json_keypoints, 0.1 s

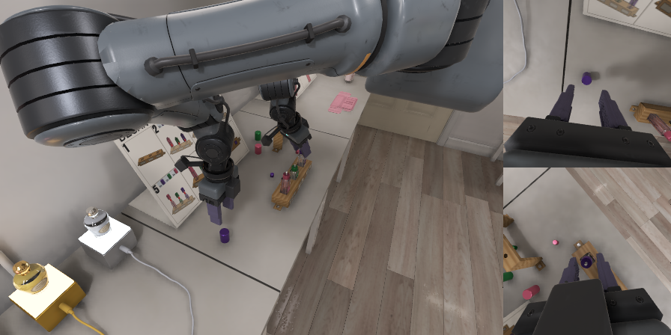R 244 -118 897, -23 -41 -88, -88 48 0, 35. L 323 246 913, 0 0 -100, 1 -100 0, 46. Camera 46 624 1440, 35 -68 -64, -89 -46 0
{"right": {"points": [271.4, -68.2, 1002.7, 268.0, -130.8, 896.9, 220.2, -104.5, 896.9]}, "left": {"points": [323.1, 246.4, 1033.4, 323.4, 213.1, 913.5, 322.9, 278.7, 913.2]}}

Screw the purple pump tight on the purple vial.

{"right": {"points": [263.0, -75.5, 1008.7, 268.2, -129.5, 898.3, 218.5, -107.0, 898.4]}, "left": {"points": [323.1, 246.6, 1033.2, 323.3, 213.4, 913.3, 322.9, 279.0, 913.1]}}
